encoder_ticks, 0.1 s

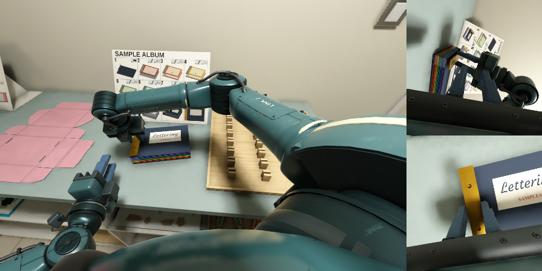R joints 81 18 -91 77 -119 85 -90, 584 -95 60, 32 -19 -93, -48 -88 1, 27. L joints 65 35 -106 121 146 65 -164, 472 5 114, 88 -46 -9, 12 2 99, 26. Torso joints 355. Base. Head -36 44. Camera 96 -48 486, 58 -42 -70, -59 -81 0
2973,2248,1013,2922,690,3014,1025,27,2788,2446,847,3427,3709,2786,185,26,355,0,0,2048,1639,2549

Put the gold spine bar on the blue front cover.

2971,2248,1012,2921,688,3011,1026,19,2788,2446,847,3427,3709,2786,185,26,355,0,0,2048,1640,2549
